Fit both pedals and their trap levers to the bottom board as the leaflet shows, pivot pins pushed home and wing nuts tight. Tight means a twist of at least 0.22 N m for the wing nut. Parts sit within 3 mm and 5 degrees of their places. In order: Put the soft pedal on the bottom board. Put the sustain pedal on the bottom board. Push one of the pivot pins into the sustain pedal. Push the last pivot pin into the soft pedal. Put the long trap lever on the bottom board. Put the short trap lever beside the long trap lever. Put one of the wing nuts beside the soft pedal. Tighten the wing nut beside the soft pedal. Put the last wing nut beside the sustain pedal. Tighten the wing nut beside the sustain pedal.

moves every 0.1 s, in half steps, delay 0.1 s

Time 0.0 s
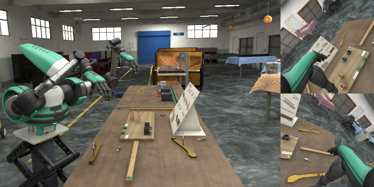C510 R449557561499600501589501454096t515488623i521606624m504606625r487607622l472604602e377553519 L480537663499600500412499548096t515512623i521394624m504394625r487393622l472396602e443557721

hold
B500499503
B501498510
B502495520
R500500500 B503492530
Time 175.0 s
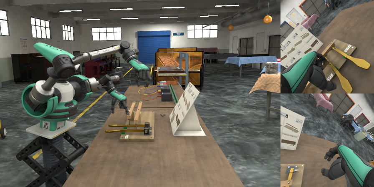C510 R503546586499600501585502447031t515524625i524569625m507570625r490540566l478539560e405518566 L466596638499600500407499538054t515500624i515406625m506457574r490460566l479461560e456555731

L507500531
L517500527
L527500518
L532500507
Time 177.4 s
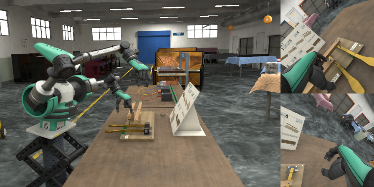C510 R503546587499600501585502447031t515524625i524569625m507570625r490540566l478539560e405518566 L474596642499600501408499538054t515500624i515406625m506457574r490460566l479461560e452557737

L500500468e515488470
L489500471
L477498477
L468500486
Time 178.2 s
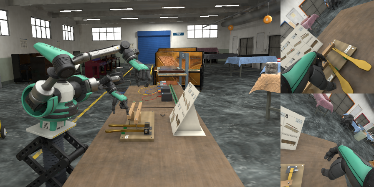C510 R503546586499600501585502447031t515524625i524569625m507570625r490540566l478539560e405518566 L467597636499600500408499538054t515500624i515406625m506457574r490460566l479461560e456555730

L496500532
L509500530
L520500525
L529500517
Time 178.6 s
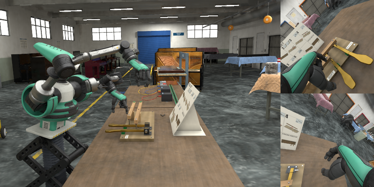C510 R503546587499600501585502447031t515524625i524569625m507570625r490540566l478539560e405518566 L467597643499600500408499538054t515500624i515406625m506457574r490460566l479461560e453556736

L532498504
L530500494
L523500481
L518500473e514490475
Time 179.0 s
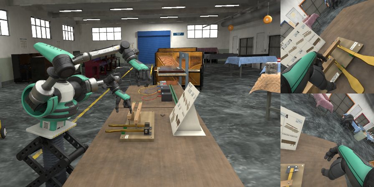C510 R503546587499600501585502447031t515524625i524569625m507570625r490540566l478539560e405518566 L473597643499600501408499538054t515500624i515406625m506457574r490460566l479461560e452557738

L505500469
L493500469
L481498472
L473498479
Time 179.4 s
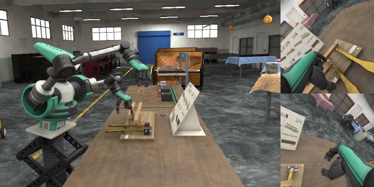C510 R503546586499600501585502447031t515524625i524569625m507570625r490540566l478539560e405518566 L474597638499600501408499538054t515500624i515406625m506457574r490460566l479461560e455556732

L468498493
L468500503
L473500517
L479500527
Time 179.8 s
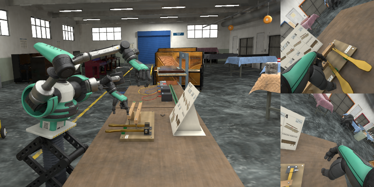C510 R503546586499600501585502447031t515524625i524569625m507570625r490540566l478539560e405518566 L467597636499600500408499538054t515500624i515406625m506457574r490460566l479461560e456555729

L491500533
L503500532
L517500527
L527500521
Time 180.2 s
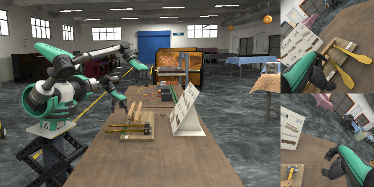C510 R503546587499600501585502447031t515524625i524569625m507570625r490540566l478539560e405518566 L466597642499600500408499538054t515500624i515406625m506457574r490460566l479461560e453556735

L533500509
L532500497
L526500484
L517500479e512494479
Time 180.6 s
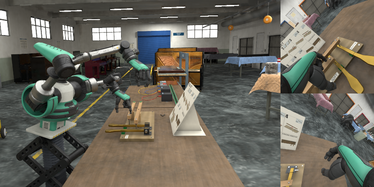C510 R503546587499600501585502447031t515524625i524569625m507570625r490540566l478539560e405518566 L472597644499600500408499538054t515500624i515406625m506457574r490460566l479461560e452557738

L507500483e509490484
hold
hold
hold
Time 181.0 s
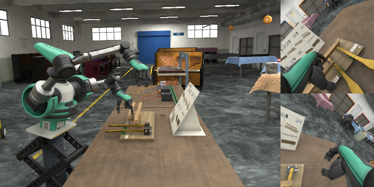C510 R503546586499600501585502447031t515524625i524569625m507570625r490540566l478539560e405518566 L475597640499600501408499538054t515500624i515406625m506457574r490460566l479461560e454556735

L500500493
L500500486
L497500482
L494500485
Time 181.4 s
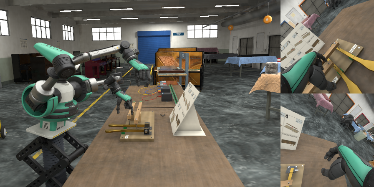C510 R503546587499600501585502447031t515524625i524569625m507570625r490540566l478539560e405518566 L474597639499600501408499538054t515500624i515406625m506457574r490460566l479461560e454556734

L495498489
L498498497
hold
hold
L494500495
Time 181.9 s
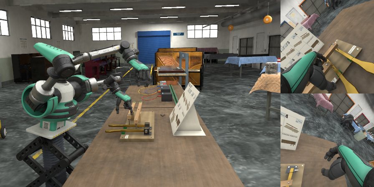C510 R503546587499600501585502447031t515524625i524569625m507570625r490540566l478539560e405518566 L474597637499600501408499538054t515500624i515406625m506457574r490460566l479461560e455556731

L489500491
L483498490
L482498495
L489498498
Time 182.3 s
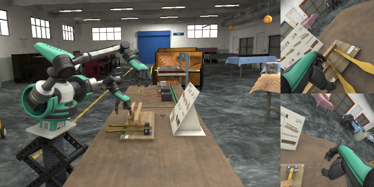C510 R503546586499600501585502447031t515524625i524569625m507570625r490540566l478539560e405518566 L472597636499600500408499538054t515500624i515406625m506457574r490460566l479461560e456556730

hold
hold
hold
L491500501
L482500503
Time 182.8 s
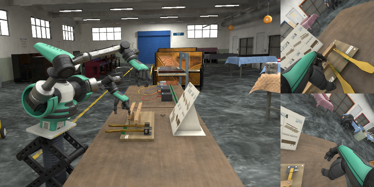C510 R503546586499600501585502447031t515524625i524569625m507570625r490540566l478539560e405518566 L470597635499600501408499538054t515500624i515406625m506457574r490460566l479461560e456555729

L480498507
L484498509
hold
hold
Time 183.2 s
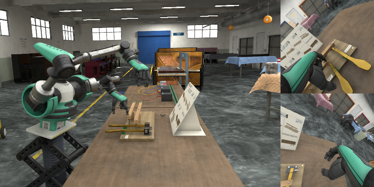C510 R503546586499600501585502447031t515524625i524569625m507570625r490540566l478539560e405518566 L467597636499600500408499538054t515500624i515406625m506457574r490460566l479461560e456555730

hold
L496500508
L493500515
L493500517
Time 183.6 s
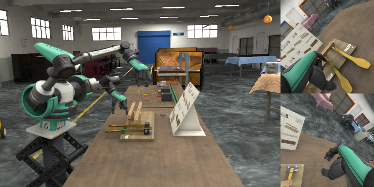C510 R503546586499600501585502447031t515524625i524569625m507570625r490540566l478539560e405518566 L466597638499600501408499538054t515500624i515406625m506457574r490460566l479461560e456555731

L495500518
hold
hold
hold
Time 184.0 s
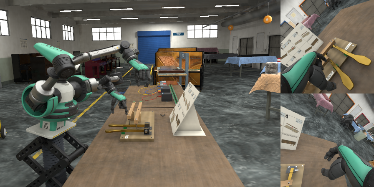C510 R503546587499600501585502447031t515524625i524569625m507570625r490540566l478539560e405518566 L466597640499600500408499538054t515500624i515406625m506457574r490460566l479461560e454556734

L500498507
L503498515
L507498517
L510500515
L509500509
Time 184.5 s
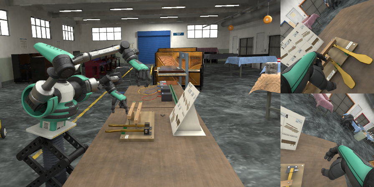C510 R503546586499600501585502447031t515524625i524569625m507570625r490540566l478539560e405518566 L466597642499600500408499538054t515500624i515406625m506457574r490460566l479461560e453557736

hold
hold
hold
L507498503
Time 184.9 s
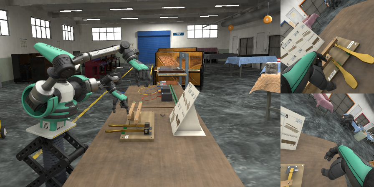C510 R503546586499600501585502447031t515524625i524569625m507570625r490540566l478539560e405518566 L468597644499600501408499538054t515500624i515406625m506457574r490460566l479461560e452557738

L513498505
L517500503
L516500499
L510500498
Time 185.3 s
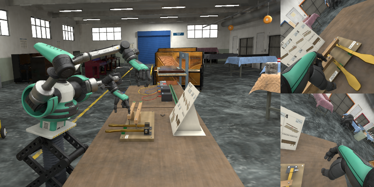C510 R503546587499600501585502447031t515524625i524569625m507570625r490540566l478539560e405518566 L470597644499600500408499538054t515500624i515406625m506457574r490460566l479461560e451557738

hold
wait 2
L506500498
L511500492e504496492
L515500487e506492488
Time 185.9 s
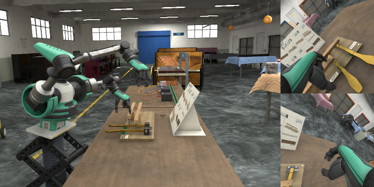C510 R503546587499600501585502447031t515524625i524569625m507570625r490540566l478539560e405518566 L472597644499600500408499538054t515500624i515406625m506457574r490460566l479461560e452558738

L511500485
L506498488
hold
hold
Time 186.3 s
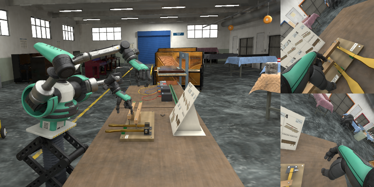C510 R503546586499600501585502447031t515524625i524569625m507570625r490540566l478539560e405518566 L474597641499600501408499538054t515500624i515406625m506457574r490460566l479461560e453557736

hold
L501500494
L501500487
L499500481
L497500482
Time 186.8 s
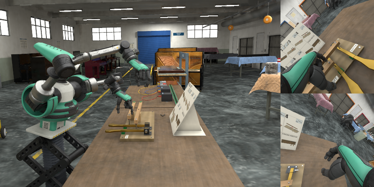C510 R503546587499600501585502447031t515524625i524569625m507570625r490540566l478539560e405518566 L474597640499600501408499538054t515500624i515406625m506457574r490460566l479461560e454556734

L498500490
hold
hold
L494498495
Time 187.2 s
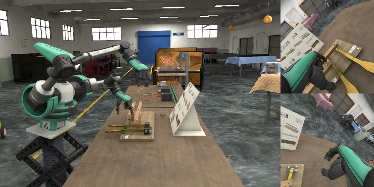C510 R503546586499600501585502447031t515524625i524569625m507570625r490540566l478539560e405518566 L474597637499600501408499538054t515500624i515406625m506457574r490460566l479461560e455556732

L490498490
L491498491
hold
hold
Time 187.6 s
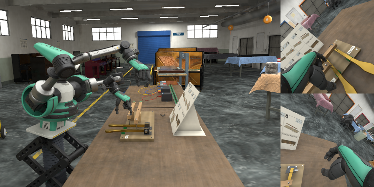C510 R503546586499600501585502447031t515524625i524569625m507570625r490540566l478539560e405518566 L473597636499600501408499538054t515500624i515406625m506457574r490460566l479461560e456556730

hold
L493500497
L487500495
L482500495
L483498497
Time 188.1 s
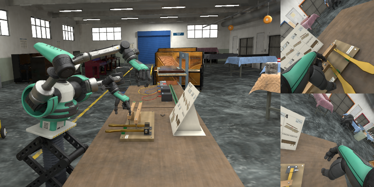C510 R503546586499600501585502447031t515524625i524569625m507570625r490540566l478539560e405518566 L471597635499600501408499538054t515500624i515406625m506457574r490460566l479461560e456556730

L488498501
L496500501
hold
hold
L492500503
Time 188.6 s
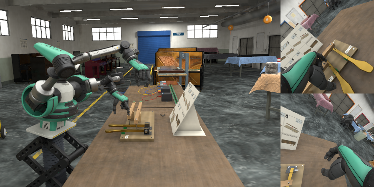C510 R503546587499600501585502447031t515524625i524569625m507570625r490540566l478539560e405518566 L469597635499600500408499538054t515500624i515406625m506457574r490460566l479461560e457556729

L486500508
L485500513
L486500515
hold
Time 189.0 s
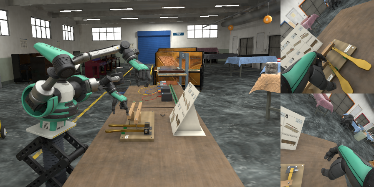C510 R503546586499600501585502447031t515524625i524569625m507570625r490540566l478539560e405518566 L467597637499600500408499538054t515500624i515406625m506457574r490460566l479461560e456556730

hold
hold
L497498507
L496498515
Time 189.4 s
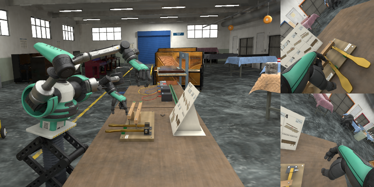C510 R503546586499600501585502447031t515524625i524569625m507570625r490540566l478539560e405518566 L466598638499600500408499538054t515500624i515406625m506457574r490460566l479461560e455556731

L498498518
L500498517
hold
L501500504
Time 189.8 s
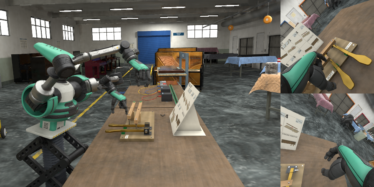C510 R503546587499600501585502447031t515524625i524569625m507570625r490540566l478539560e405518566 L466597641499600500408499538054t515500624i515406625m506457574r490460566l479461560e454556735

hold
hold
L505498507
L508498511
L512500514
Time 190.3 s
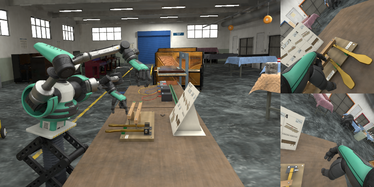C510 R503546586499600501585502447031t515524625i524569625m507570625r490540566l478539560e405518566 L466597642499600501408499538054t515500624i515406625m506457574r490460566l479461560e453557736

L512500511
L509500506
hold
hold
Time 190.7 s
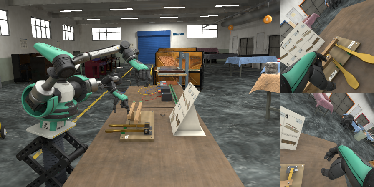C510 R503546587499600501585502447031t515524625i524569625m507570625r490540566l478539560e405518566 L469597644499600501408499538054t515500624i515406625m506457574r490460566l479461560e452557738

L500498500
hold
L506500501
L513500501
L518500497e500496500
L517500496e501492494
